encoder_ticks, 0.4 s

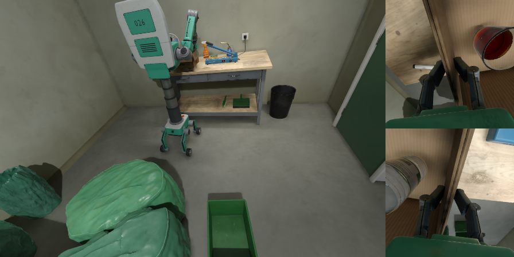R joints 142 6 19 99 -22 -48 26, 516 -209 1061, -1 0 -100, 1 -100 0, 20. L joints 125 16 52 94 -55 -65 59, 515 111 1060, 0 0 -100, 1 -100 0, 17. Torso joints 368. Base. Camera -1514 -950 1606, 71 34 -62, 32 -93 -16
3665,2119,2260,3178,1797,1506,2345,20,3468,2226,2636,3117,1422,1309,2720,17,368,0,0,2048

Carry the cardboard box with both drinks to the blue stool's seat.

3676,2129,2269,3175,1790,1486,2351,0,3479,2228,2643,3112,1431,1292,2713,0,368,0,0,2048
